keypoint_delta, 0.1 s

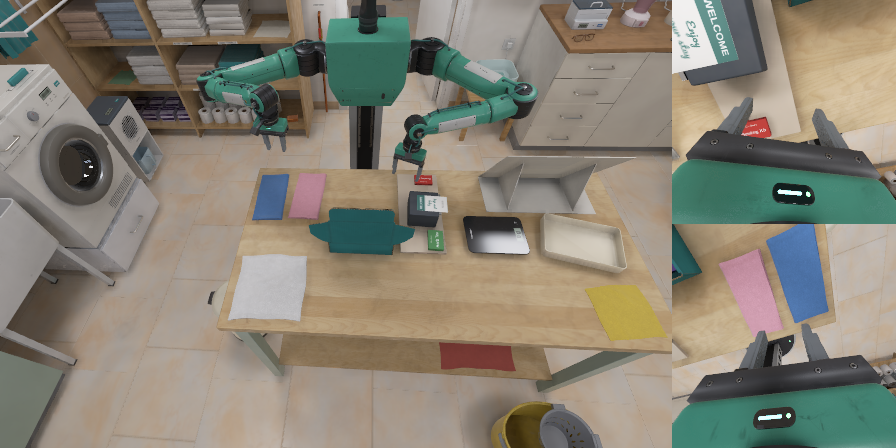R -266 846 970, 0 100 0, -98 0 21, 50. L 231 987 942, -7 99 -14, -88 1 48, 87. Base. Camera 1988, -4 81 58, 100 5 0

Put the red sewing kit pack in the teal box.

R500500500500500500500500500 L533516526496499480509500507 B500500500
